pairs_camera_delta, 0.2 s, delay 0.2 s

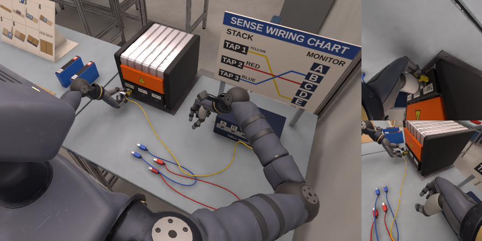R 45 5 866, -41 73 55, -27 -67 69, 13, tips 15 27 124, 15 66 125, 7 43 74, -10 41 66, -21 39 60. L -239 -128 1066, 78 -41 48, -4 -79 -61, 1, tips 11 -36 123, 19 -57 126, 7 -45 64, -10 -42 56, -22 -42 51. Base. Camera 1692, 1 -60 -80

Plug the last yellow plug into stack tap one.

R: position x=-80 y=+41 z=+6 rotation rx=+3.2 ry=+6.4 rz=+21.4 grip=+1 thumb thumb_x=+0 thumb_y=+0 thumb_z=+0 index index_x=-1 index_y=-1 index_z=+0 middle middle_x=+0 middle_y=+0 middle_z=-1 ring ring_x=+0 ring_y=+0 ring_z=+0 little little_x=+0 little_y=+0 little_z=+0 | L: position x=-1 y=-2 z=-1 rotation rx=+0.4 ry=-0.1 rz=-0.3 grip=+16 thumb thumb_x=+5 thumb_y=+11 thumb_z=+2 index index_x=-5 index_y=-12 index_z=-1 middle middle_x=+0 middle_y=+1 middle_z=+11 ring ring_x=+0 ring_y=+2 ring_z=+7 little little_x=+1 little_y=+2 little_z=+6
